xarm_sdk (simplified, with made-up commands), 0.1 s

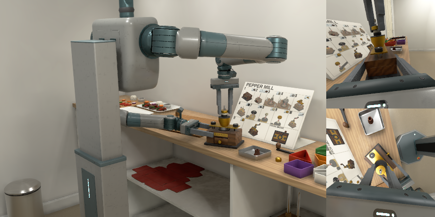R 510 -126 168, 0 0 -100, -89 46 0, 42. L 493 -78 58, 39 -92 -9, -92 -40 0, 99. Base. Camera -842 -1400 607, 59 78 -22, 79 -61 -3
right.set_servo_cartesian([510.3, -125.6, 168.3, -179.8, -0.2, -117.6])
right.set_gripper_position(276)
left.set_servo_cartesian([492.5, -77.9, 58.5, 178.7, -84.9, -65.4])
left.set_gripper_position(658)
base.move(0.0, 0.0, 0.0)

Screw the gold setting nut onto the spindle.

right.set_servo_cartesian([510.7, -125.6, 168.4, -180.1, 0.0, -114.0])
left.set_servo_cartesian([493.1, -78.3, 58.2, 179.3, -84.9, -65.4])
left.set_gripper_position(596)
base.move(-0.1, 0.0, 0.0)
